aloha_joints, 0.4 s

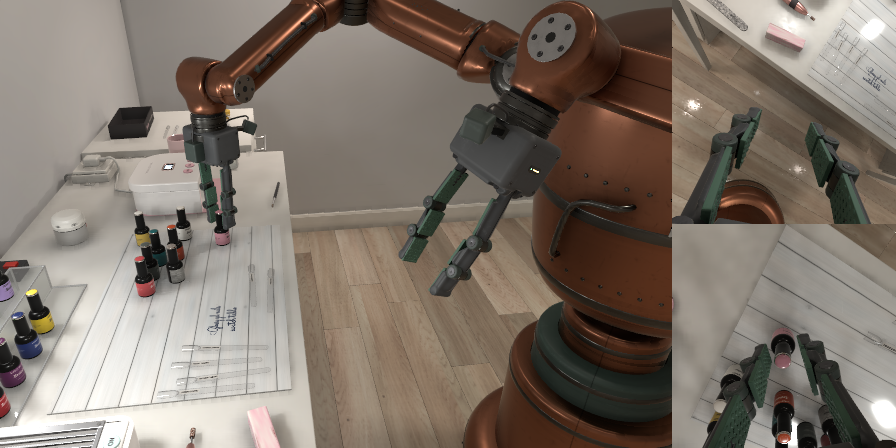R joints 36 113 -49 99 110 -66 1, 443 -692 69, 0 0 -100, 0 100 0, 34. L joints 99 28 -65 115 71 -85 83, 548 -177 209, 34 -31 -89, -45 -88 14, 55. Torso joints 258. Camera 1014 41 532, -70 -54 -48, -61 79 0
[1.735, 0.481, -1.131, 2.004, 1.243, -1.484, 1.443, 0.40, 0.626, 1.975, -0.862, 1.731, 1.926, -1.148, 0.011, 0.25, 0.258]

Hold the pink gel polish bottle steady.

[1.735, 0.481, -1.131, 2.004, 1.243, -1.484, 1.443, 0.40, 0.626, 1.973, -0.861, 1.732, 1.925, -1.150, 0.014, 0.00, 0.258]
